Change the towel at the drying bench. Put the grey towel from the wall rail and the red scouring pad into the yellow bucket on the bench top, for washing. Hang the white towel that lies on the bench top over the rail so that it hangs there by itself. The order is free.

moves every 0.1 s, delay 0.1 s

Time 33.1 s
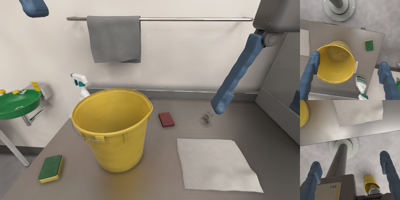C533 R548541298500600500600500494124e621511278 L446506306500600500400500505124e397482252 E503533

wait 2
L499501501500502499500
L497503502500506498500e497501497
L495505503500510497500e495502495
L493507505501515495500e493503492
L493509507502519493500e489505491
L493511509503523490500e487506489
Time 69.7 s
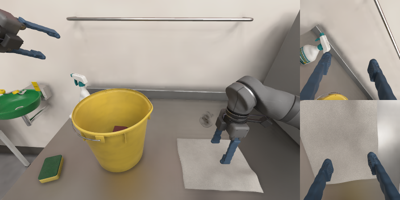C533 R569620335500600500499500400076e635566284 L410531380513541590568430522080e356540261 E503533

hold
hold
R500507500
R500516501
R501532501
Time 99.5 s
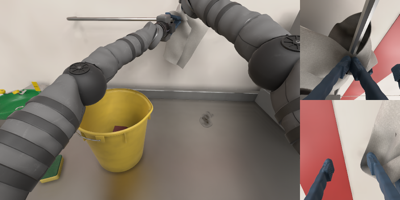C533 R543490452506489599500599511072e562525313 L536515449553484583491401487000e463541322 E503533

R521493454494500500500
R529491447492500500500 L500500501
R537492445490499501500
R540493443489499501500
R541493443489500501500
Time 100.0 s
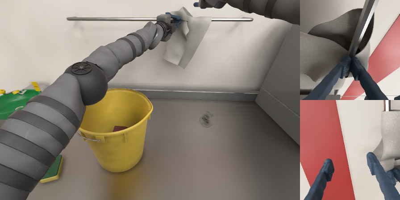C533 R555488432507497600500600503072e590511300 L536515449553484583491401487000e464540322 E503533

R541492444489500500500
R539493446489500500500
R533493455491499500500
R524495466493499500500
R514496481
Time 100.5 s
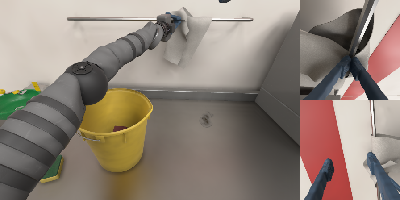C533 R571486410507511599499599489072e611505282 L536515449553484583491401487000e464540322 E503533

R506497491497500500500
hold
hold
hold
hold
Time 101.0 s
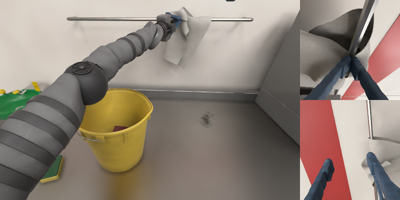C533 R574485406507514599499599486072e614504278 L536515449553484583491401487000e464540322 E503533

hold
hold
hold
hold
hold
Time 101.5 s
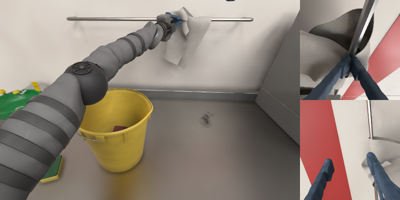C533 R574485406507514599499599486072e614504278 L536515449553484583491401487000e464540322 E503533

hold
hold
hold
hold
L500502500
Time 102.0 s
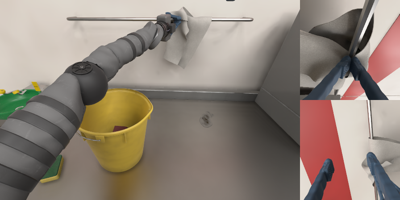C533 R573485406507514599499599486072e614504278 L536515449553484583491401487000e464540322 E503533

L499506498498500501500
L496504494496499502500e473508508
L490501487493498504500e459508509
L483497479491497505500e450503508
L474495472490497506500e441493504
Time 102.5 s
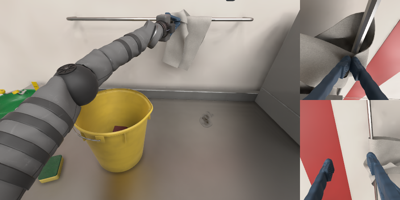C533 R574485407507514599499599486072e614504278 L534516447552490585494400492000e457542323 E503533

L465497468490496506500e436485499
L455499467490497506500
L448500466491497505500
L443499466491498505500
L442499466491498505500e436481480
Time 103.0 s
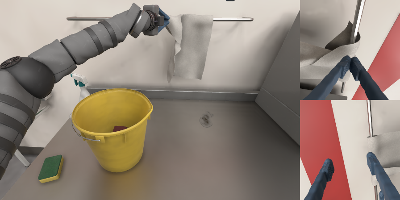C533 R573485407507514599499599486072e614504278 L517515434548505588502400505000e431538323 E503533

L442498466491498505500e440480477
L442498466491498505500e444481474
L443498467492498505500e448484473
L446498469492498504500
L457499475493498503500
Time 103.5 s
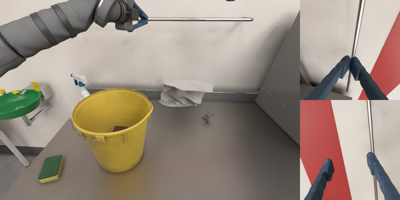C533 R573485407507514599499599486072e614504278 L493513419544518588508402516000e405531314 E503533

L470500482
L484501491497499502500
L493501496498500501500
hold
hold
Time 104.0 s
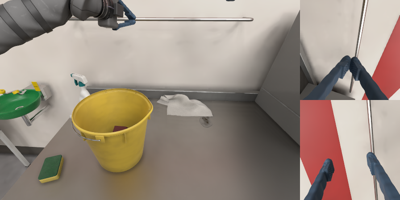C533 R574485406507514599499599486072e614504278 L483513413542524588510403522000e395529307 E503533

hold
hold
R499509500499498498528
R498519501497496495500
R498535503494493490500
R497548504491491487500
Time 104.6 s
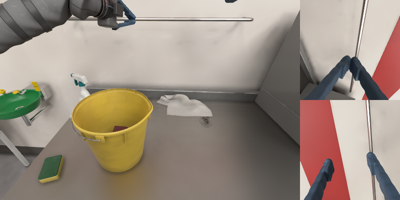C533 R573487407505515599501599485073e615505278 L483513413542524588510403522000e395528307 E503533

R495558505489489484500
R495562505488488483500
R495563505488488482500
R496563504488488483500
R495562504488488483500e503509506
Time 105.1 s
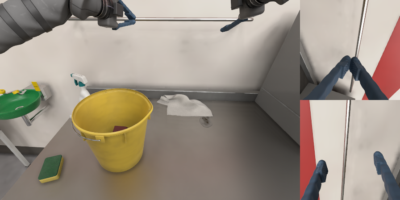C533 R572510409496529596526593473100e620510279 L483513413542524588510403522000e395528307 E503533

R495563504488488483500
R495562504488488483500
R496563504488488483500
R496562504487488483500
R496563504487488482500
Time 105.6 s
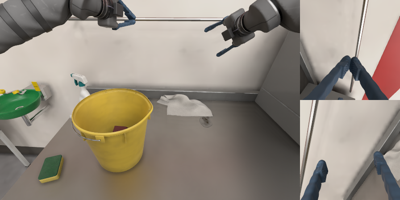C533 R570536410490547588554577465100e620515283 L483513413542524588510403522000e395528307 E503533

R496562504488488482500
R496563503488488483500
R496562504488488483500
R496562504488488483500
R496562504488488482500
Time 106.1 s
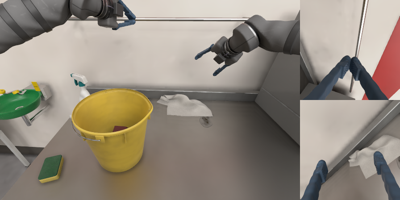C533 R568562412490564576577554465100e616520290 L483513413542524588510403522000e395528307 E503533

R497562503488488482500e479511523
R497562504488488482500e476512524
R497563504489488483500e474515525
R497565506489489484500
R497565509490489485500
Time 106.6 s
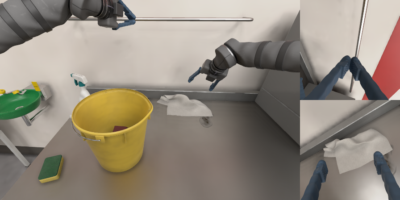C533 R566589414496578562593526474100e607525300 L483513413542524588510403522000e395528307 E503533

R497564513492490488500
R497562516494491490500
R498559518496493492500
R497556520497494494500 L500500500
R497554521498495496500
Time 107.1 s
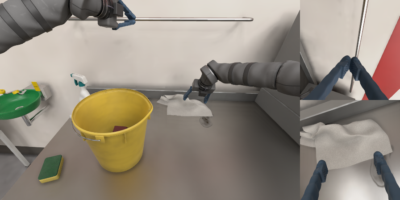C533 R565616419502585553599507486100e596539311 L483513413542524588510403522000e395528307 E503533

R497553521499495497500
R498548520499496497500
R498540518500496497500
R499529513500497498500
R499519509
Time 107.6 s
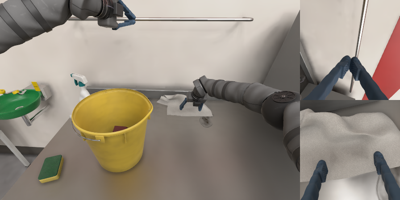C533 R564637428503587550600501493100e584558318 L483513413542524588510403522000e395528307 E503533

R500510505
R500505502
hold
hold
hold
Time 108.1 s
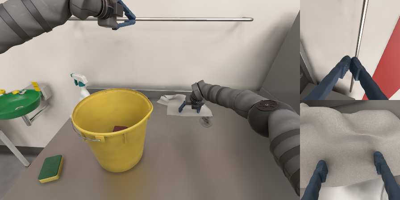C533 R564642430503587550600500495100e580563318 L483513413542524588510403522000e395528307 E503533

hold
hold
R500499500
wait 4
R500501501
hold
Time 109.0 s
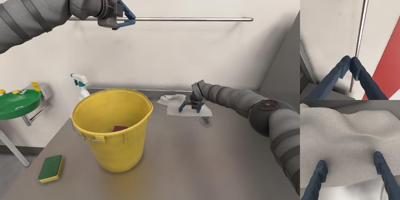C533 R564642430503586550600500494100e580563318 L483513413542524588510403522000e395528307 E503533

R500502501
R500501501
hold
hold
hold
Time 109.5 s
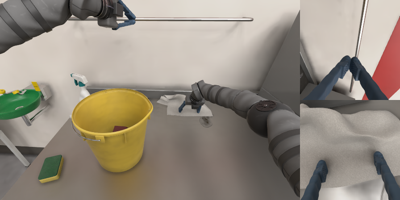C533 R564642430503586550600500494100e579564319 L483513413542524588510403522000e395528307 E503533

R500501500
R500502501
hold
hold
hold
R500502500
hold
hold
hold
R500503500
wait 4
R500503497
R500503492
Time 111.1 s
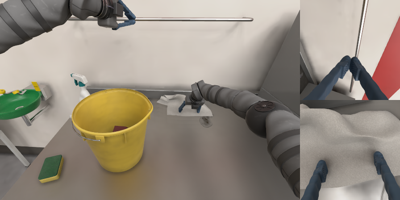C533 R564642430503586550600500494100e579564319 L483513413542524588510403522000e395528308 E503533

R501504482
R501507470
R502509461
R502512456
R502514454
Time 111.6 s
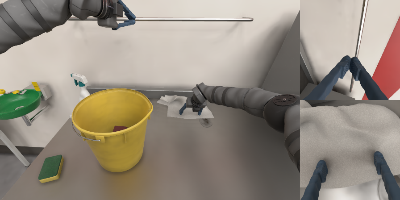C533 R564642423503586551600500494101e589557316 L483513413542524588510403522000e395529307 E503533

R502517453
R502519452
R503522451
R503524450
R503527449
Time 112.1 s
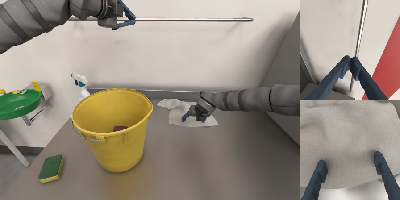C533 R565642406503585553600500495101e602546310 L483513413542524588510403522000e395529308 E503533

R504530449
R504532448
R505534447
R505535445
R506537444
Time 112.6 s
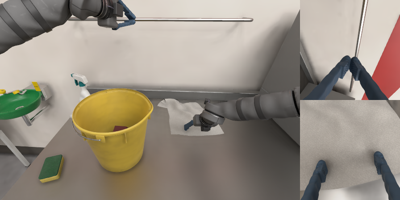C533 R565642389503584554600500495101e611541304 L483513413542524588510403522000e395529308 E503533

R501501503500500500500
R500501515
hold
R499502506
hold
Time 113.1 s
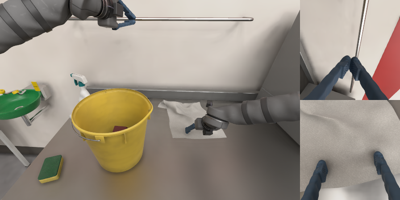C533 R565642385503584555600500495101e613540302 L483513413542524588510403522000e395528307 E503533

hold
hold
hold
R500502497
R500502493e507506497
R500502487e513510493
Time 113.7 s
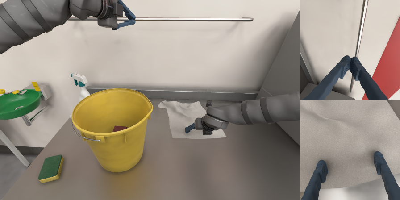C533 R565642385503584555600500495100e613540302 L483513413542524588510403522000e395528307 E503533

R500502481e518513490
R500502478e519514488
R500502476
R500502476
R501502476
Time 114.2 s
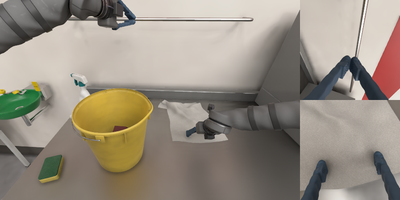C533 R565642378503584555600500496100e619544298 L483513413542524588510403522000e395529307 E503533

R500502476e513506490
R500502475e515510488
R500502475e514510489
R501502475
R500502476
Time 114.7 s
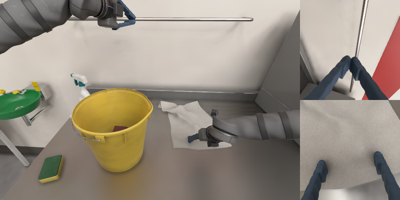C533 R565642368503583555600500495100e625546294 L483513413542524588510403522000e395529307 E503533

R500501477
R500492482499501501500
R501483488498503501500
R501477500497509503500
R501477509495516505500
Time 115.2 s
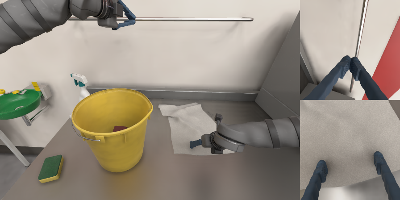C533 R566640360503584554600500494100e628545290 L483513413542524588510403522000e395529307 E503533

R501481516494520506500
R501483518493522507500
R501484519493522507500
R501485519493522507500
R502486518493522507500
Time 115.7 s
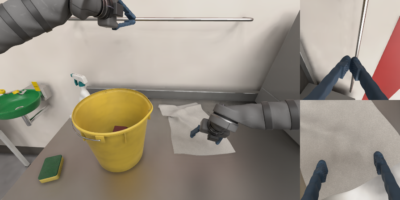C533 R566632365509589546594507468100e624541293 L483513413542524588510403522000e395528307 E503533

R501487518494522507500
R501488517494522507500
R501489517494522506500
R501489516493522506500
R501490516493522507500
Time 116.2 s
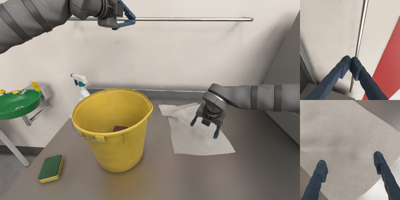C533 R567626373512594533578511439100e618540298 L483513413542524588510403522000e395528307 E503533

R501491515494522507500
R501492515494522507500
R500493515494522506500
R500493515494522507500
R500493515494522507500
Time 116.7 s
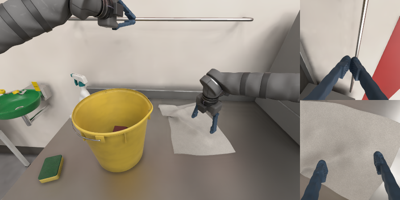C533 R567623379511597520553511416100e611540303 L483513413542524588510403522000e395528307 E503533

R501494515494522507500
R500495514494522507500
R500495514494521506500
R500494514494521506500
R500495513494520506500
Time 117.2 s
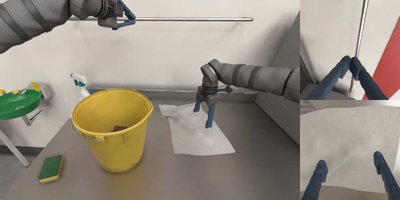C533 R567620385506600507522506403100e603543308 L483513413542524588510403522000e395528307 E503533

R500496511495516505500
R500497507497511504500
R500498504499506502500
hold
R500500501500501500500
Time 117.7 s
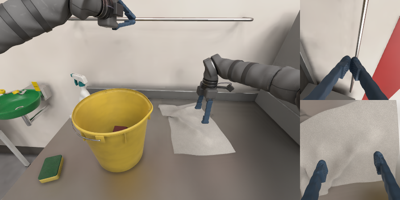C533 R567618389500600500501500400100e597545312 L483513413542524588510403522000e395528307 E503533

hold
hold
hold
R499506500500500500476
R498513501500499500500
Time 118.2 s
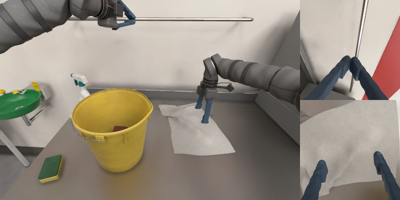C533 R567618390500600500500500400100e597545312 L483513413542524588510403522000e395528307 E503533

R497525502
R496534503500498500500
R495541503
R495543503500498499500
R496540503
